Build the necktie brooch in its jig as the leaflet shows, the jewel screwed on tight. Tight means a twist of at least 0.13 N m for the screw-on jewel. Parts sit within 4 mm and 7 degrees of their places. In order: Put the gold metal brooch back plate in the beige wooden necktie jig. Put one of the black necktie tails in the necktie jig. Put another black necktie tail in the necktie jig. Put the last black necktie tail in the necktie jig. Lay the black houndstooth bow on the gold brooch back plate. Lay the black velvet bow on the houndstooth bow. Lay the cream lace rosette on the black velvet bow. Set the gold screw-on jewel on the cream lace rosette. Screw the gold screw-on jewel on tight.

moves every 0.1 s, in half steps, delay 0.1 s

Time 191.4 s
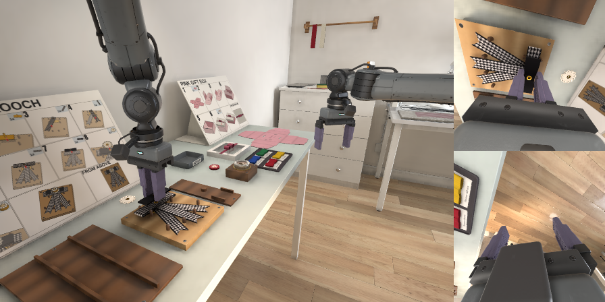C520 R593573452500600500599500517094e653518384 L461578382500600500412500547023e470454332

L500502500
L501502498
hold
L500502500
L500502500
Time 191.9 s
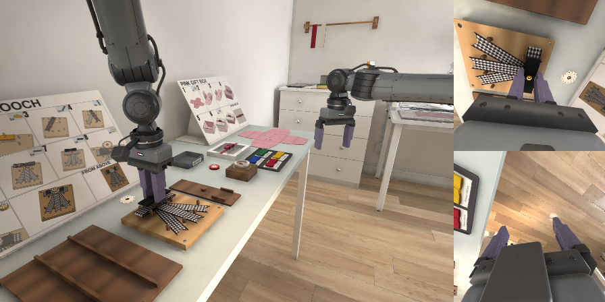C520 R593573452500600500599500517094e653518384 L461579382500600500412500547023e470454332

L500504500
hold
hold
L500500500
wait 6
L502500501
hold
hold
L499500502
L499502502
hold
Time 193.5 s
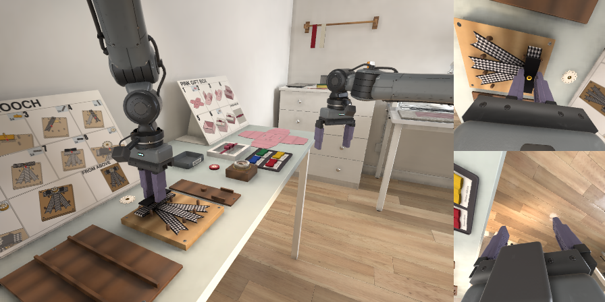C520 R593573452500600500599500517094e653518384 L462579382500600500412500547023e470455332

L501502498
L501502498
L500502500
L500502500
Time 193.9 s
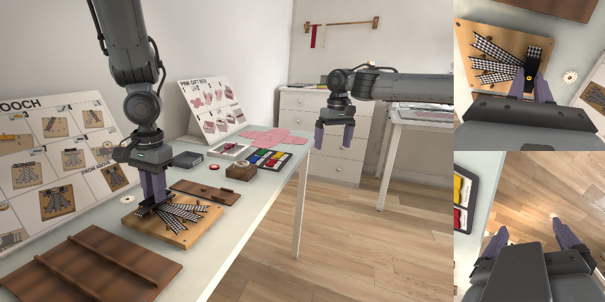C520 R593573452500600500599500517094e653518384 L462579382500600500412500547023e470455332

L500504500
hold
L500504500
L500504500
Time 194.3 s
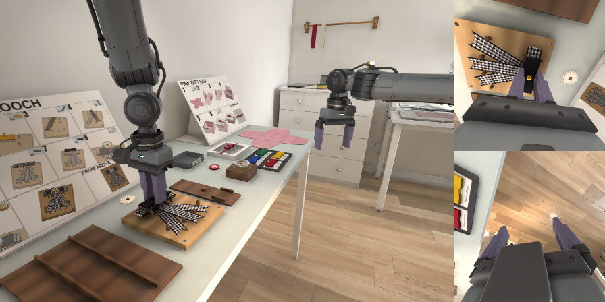C520 R593573452500600500599500517094e653518384 L462580382500600500412500547023e471455332

hold
hold
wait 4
L500502500
L500504500
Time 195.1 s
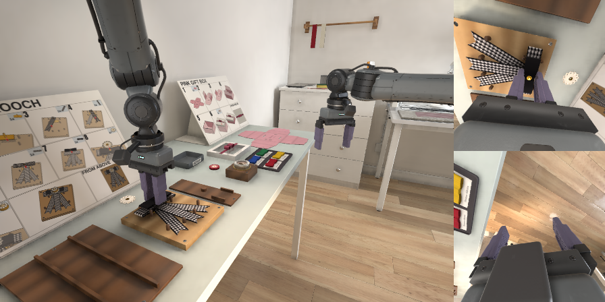C520 R593573452500600500599500517094e653518384 L462581382500600500412500547023e471456332

L500504500
L500504500
L500504500
L500504500
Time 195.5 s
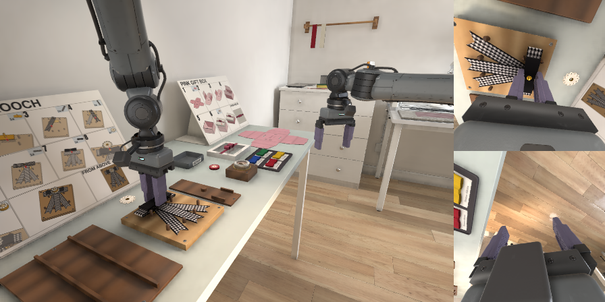C520 R593573452500600500599500517094e653518384 L462582382500600500412500547023e471456333

hold
L503502499
hold
hold
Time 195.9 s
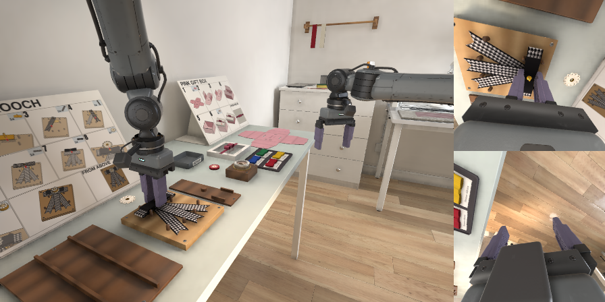C520 R593573452500600500599500517094e653518384 L462582382500600500412500547023e471457333

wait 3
L500500500
L497502501500500500514
L497502501500500500510
hold
hold
L500500500
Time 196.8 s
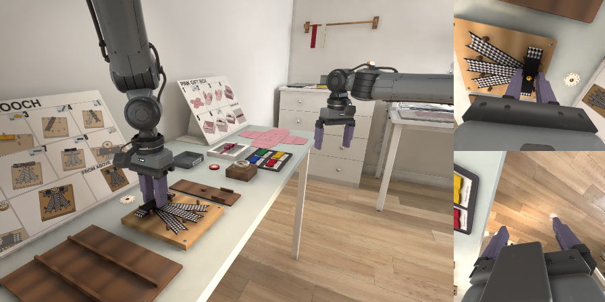C520 R593573452500600500599500517094e653518384 L461582382500600500412500547033e471457333

hold
hold
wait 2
L500490500500500500503
L500480500500500500509
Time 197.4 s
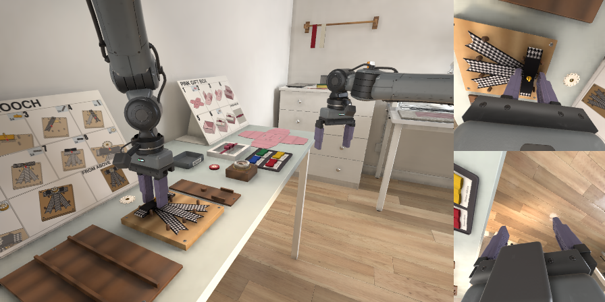C520 R593573452500600500599500517094e653518384 L462582382500600500412500547033e471456333

L488476505
L474478513500498500512
L461486524500496500500
L450496531500494500500
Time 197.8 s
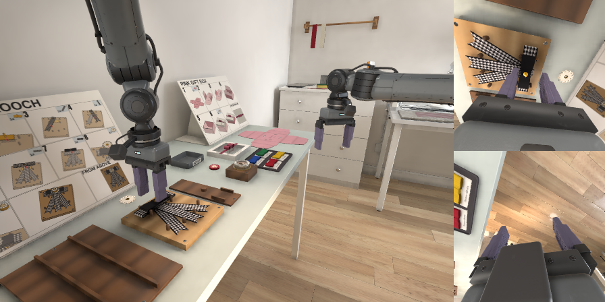C520 R593573452500600500599500517094e653518384 L456577385500600500411500546045e470455333

L445502531500494500500
L445504531500494500500
L448510530500494500500
L454518527500494500503
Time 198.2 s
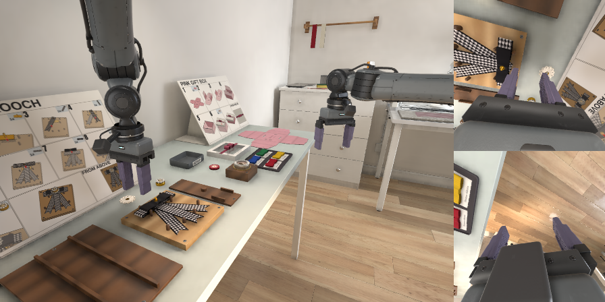C520 R593573452500600500599500517094e653518384 L446578391500600500409500542045e472463340

L465528521
L475534515499498502500
L488530509
L495520504
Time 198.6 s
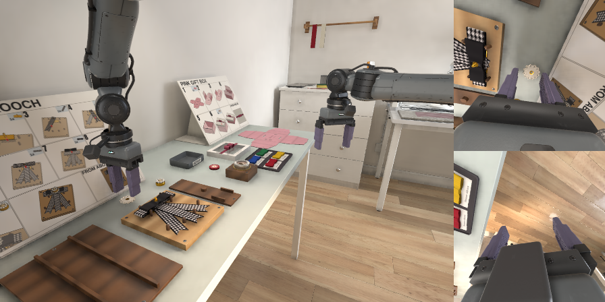C520 R593573452500600500599500517094e653518384 L439584395500600500408500540048e476471348

L497510501
hold
hold
hold
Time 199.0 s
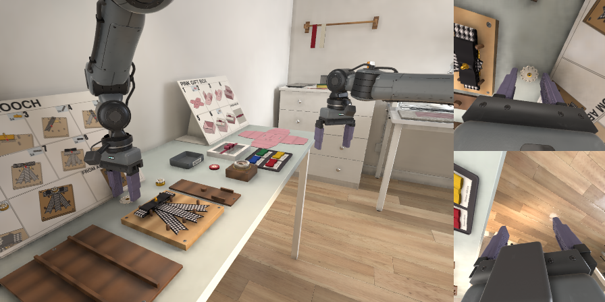C520 R593573452500600500599500517094e653518384 L439586395500600500408500540048e476472349

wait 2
L498502499
hold
L502504501
L502504501
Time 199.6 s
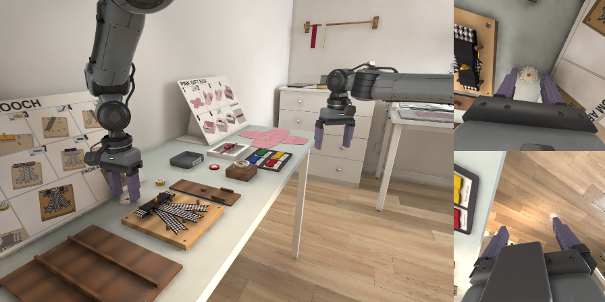C520 R593573452500600500599500517094e653518384 L439586395500600500408500540048e476472349

L500506500
hold
L500504500
L502504501
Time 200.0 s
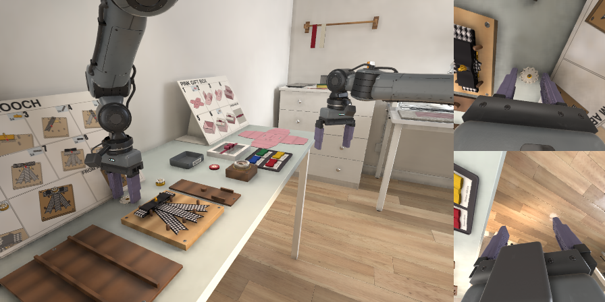C520 R593573452500600500599500517094e653518384 L439587395500600500408500540048e477473350

L502504501
hold
L499502502
hold
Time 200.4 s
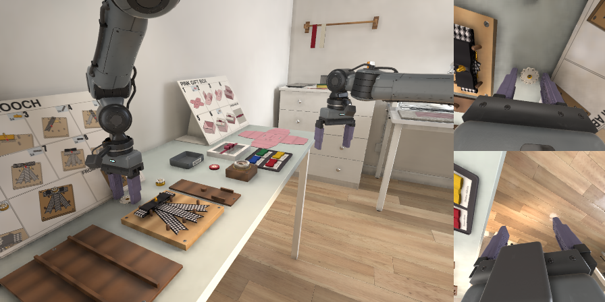C520 R593573452500600500599500517094e653518384 L439588395500600500408500540048e477473350

hold
L500502500
hold
L500502500
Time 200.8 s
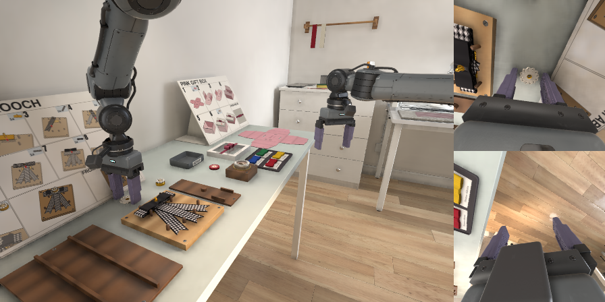C520 R593573452500600500599500517094e653518384 L439588395500600500408500540048e477474351

L498502499
hold
L500500500
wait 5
L500500500500500500496
hold
hold
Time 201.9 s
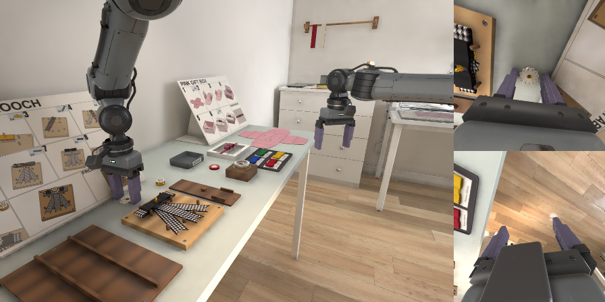C520 R593573452500600500599500517094e653518384 L439588396500600500408500540048e477474351

hold
L498500499500500500496
hold
L500500500500500500496
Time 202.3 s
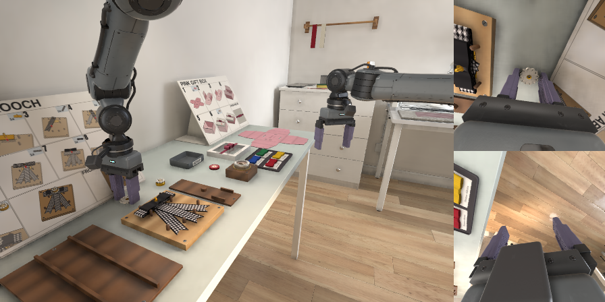C520 R593573452500600500599500517094e653518384 L438588395500600500408500540040e477474351

hold
L500500500500500500496
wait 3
L501494498
L501484498
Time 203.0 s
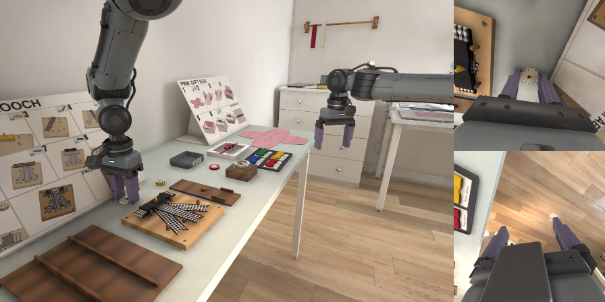C520 R593573452500600500599500517094e653518384 L439588395500600500408500540039e477473350

L499470497
L501462498
L513462494500496500500
L529466487500494500500
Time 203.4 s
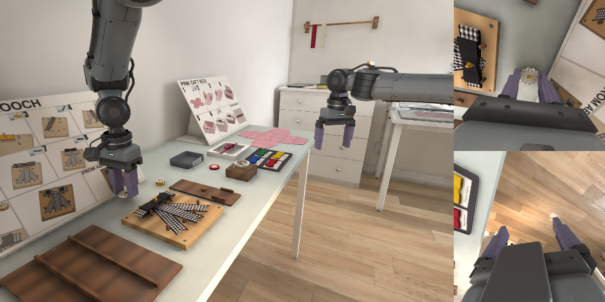C520 R593573452500600500599500517094e653518384 L439581395499600500408500539039e474467345

L538474478500492500500
L540482475501490498500
L543490474499488497500
L545496475499490497500
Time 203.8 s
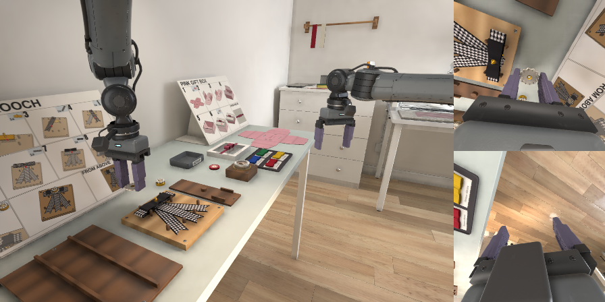C520 R593573452500600500599500517094e653518384 L447576390499600500406499533039e471460337

L547502474500490500500
L546506473500490500500
L539508476500492500500
L532508481500494500500
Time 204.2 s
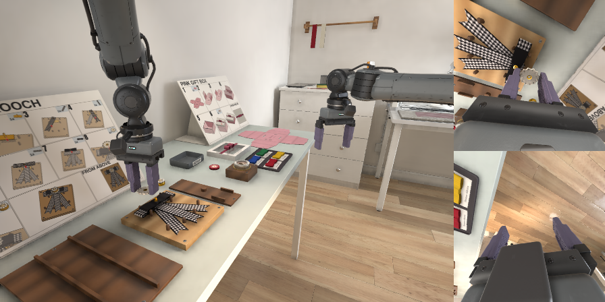C520 R593573452500600500599500517094e653518384 L457577384500600500403500526039e471455332

L523506488500496500500
L515504495
L505502499
hold
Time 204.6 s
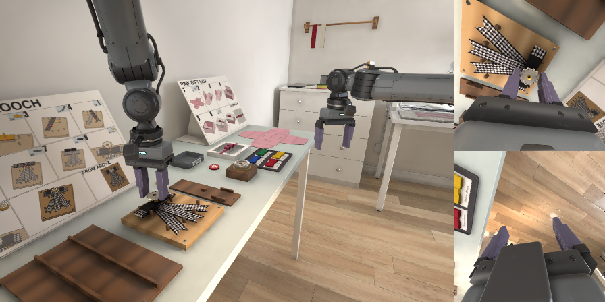C520 R593573452500600500599500517094e653518384 L461578382500600500403500523039e470454331

L500500500
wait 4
L503500499
hold
hold
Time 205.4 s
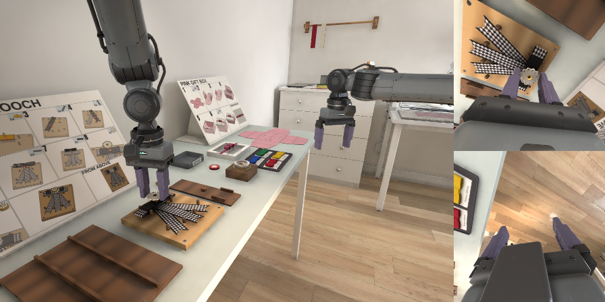C520 R593573452500600500599500517094e653518384 L462578382500600500403500524039e470454331

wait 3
L500502500
hold
L498502499
hold
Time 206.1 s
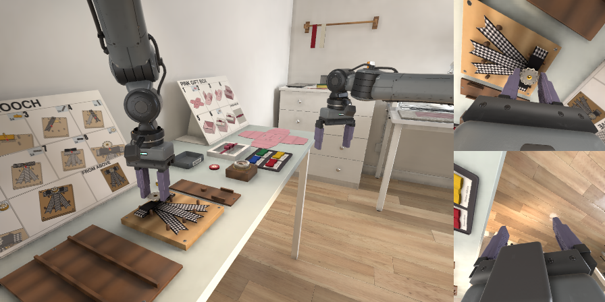C520 R593573452500600500599500517094e653518384 L462578382500600500403500523039e470455331

hold
L500502500
hold
L502502501
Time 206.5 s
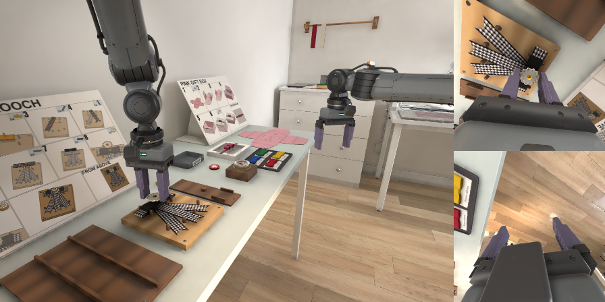C520 R593573452500600500599500517094e653518384 L461579382500600500403500523039e471455332

L502502501
L502502501
L500504500
hold
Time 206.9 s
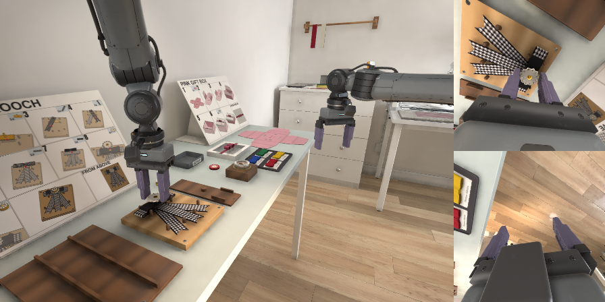C520 R593573452500600500599500517094e653518384 L462579382500600500403500523039e471455332

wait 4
L502502501
hold
hold
L499502502
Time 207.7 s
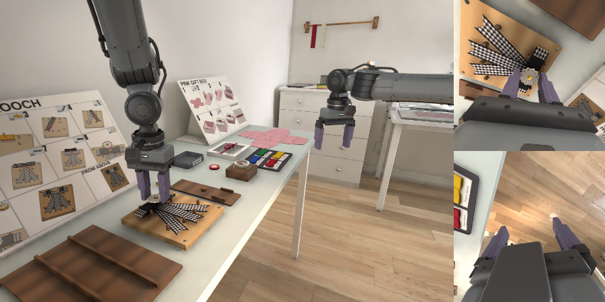C520 R593573452500600500599500517094e653518384 L462580382500600500403500524039e471456332

hold
L500504500
hold
hold
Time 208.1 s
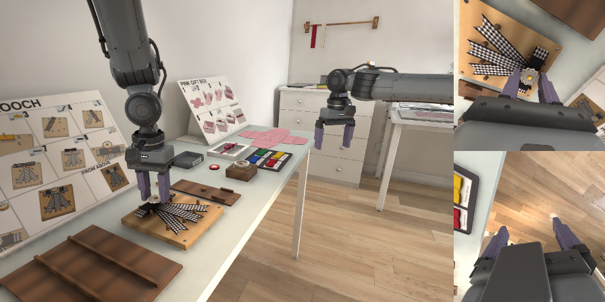C520 R593573452500600500599500517094e653518384 L462580382500600500403500524039e471456332

L498502499
hold
hold
hold
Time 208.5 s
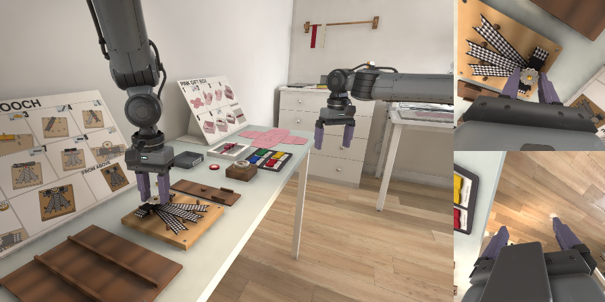C520 R593573452500600500599500517094e653518384 L462581382500600500403500524039e471456332

hold
hold
hold
L500500500500500500515
L500500500500500500507
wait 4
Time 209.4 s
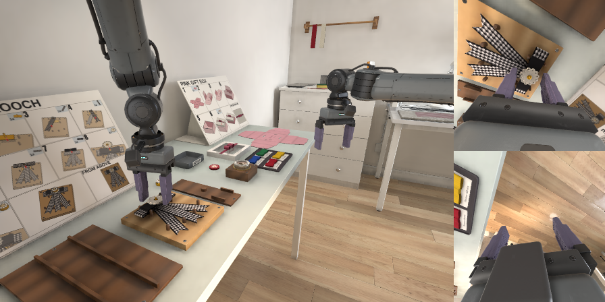C520 R593573452500600500599500517094e653518384 L462581382500600500403500524046e471456332

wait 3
L500492500
L499484502500498500500
L494482518500492500500
L491488536500484500497
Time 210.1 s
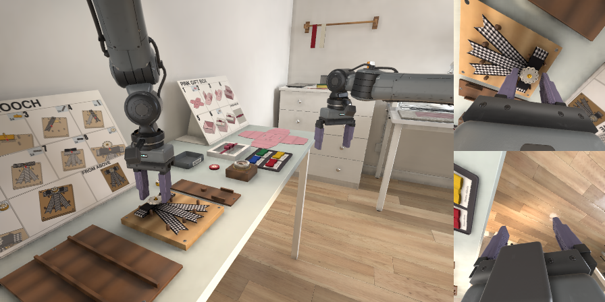C520 R593573452500600500599500517094e653518384 L461578383499600500402500521046e471455332

L485496549500478500500
L482500554500472500500
L482500559500470500500
L483500562500470500496
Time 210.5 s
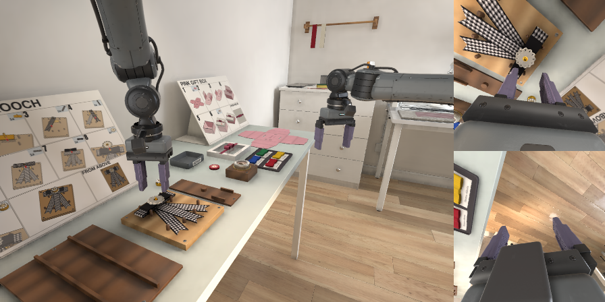C520 R593573452500600500599500517094e653518384 L458577393500600500400500504043e472463338

L484498563500470500500
L485498561500470500500
L488504560500470500500
L492514558499470502497
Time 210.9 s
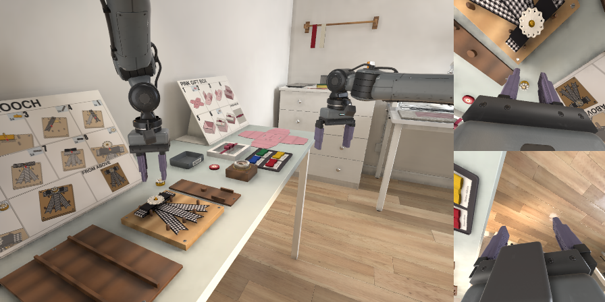C520 R593573452500600500599500517094e653518384 L455577407500600500402500481039e476471349

L499526550499476502500
L501532538500482500500
L500526521500488500500
L499518509
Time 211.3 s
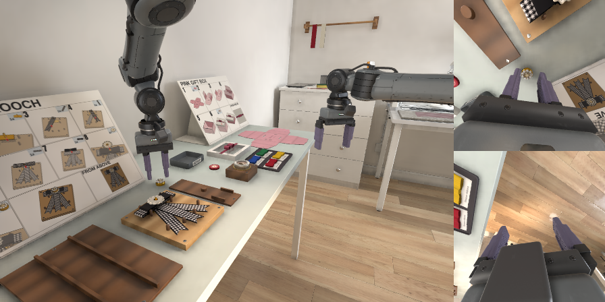C520 R593573452500600500599500517094e653518384 L455583417501600499406501465036e481477360

L498508503501498503500
hold
L498500499
hold
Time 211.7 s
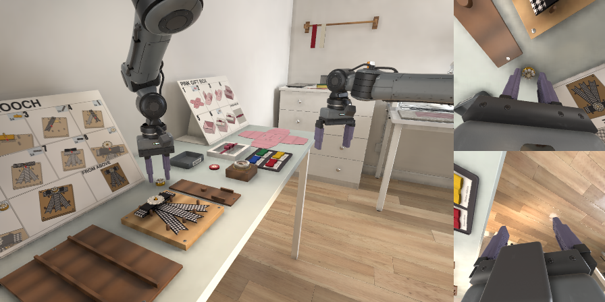C520 R593573452500600500599500517094e653518384 L454584417500600500407499463036e482478360

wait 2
L501502498
L503504499
L503506499
L503508499
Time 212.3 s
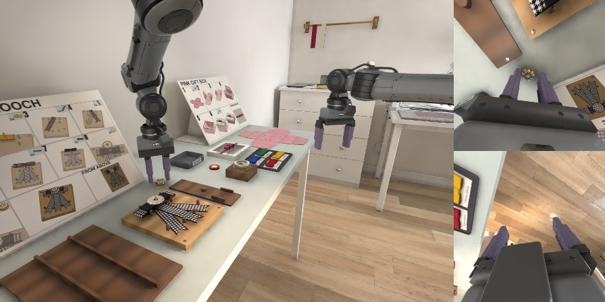C520 R593573452500600500599500517094e653518384 L455585417499600500407499463036e482478360

L503508499
L502508501
L499508502
L499506502
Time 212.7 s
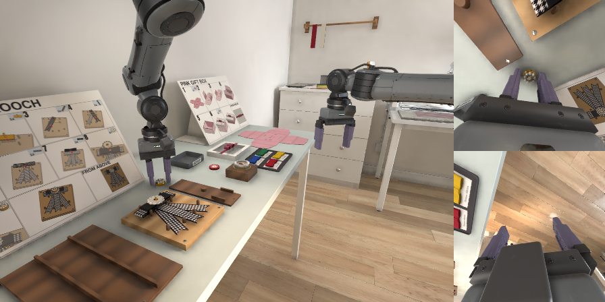C520 R593573452500600500599500517094e653518384 L455587417500600500407499463036e483479361

hold
L498502499
hold
L500500500
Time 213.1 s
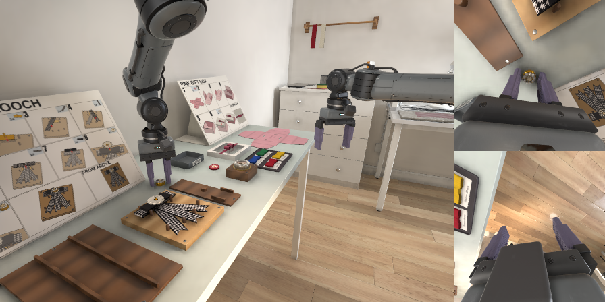C520 R593573452500600500599500517094e653518384 L455588417500600500407499463036e483480361

hold
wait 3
L501500503500500500494
hold
hold
